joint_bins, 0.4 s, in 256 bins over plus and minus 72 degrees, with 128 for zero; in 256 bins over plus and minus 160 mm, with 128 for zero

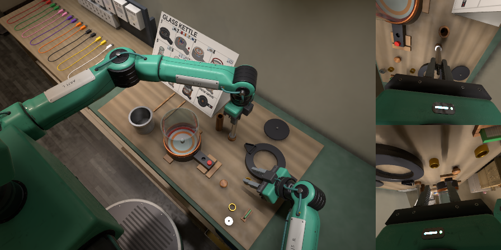R joints 27 57 -26 99 -72 79 -70, 540 -303 89, 0 77 -64, -100 0 0, 43. L joints 90 -8 -92 54 -89 89 -28, 658 -144 161, 0 0 -100, 100 0 0, 17. Torso joints 617. Base. Camera 217 -350 916, 35 37 -86, 65 -75 -6

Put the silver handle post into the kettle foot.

128 128 128 128 128 128 128 101 130 128 129 128 129 130 128 0 128 128 128 128
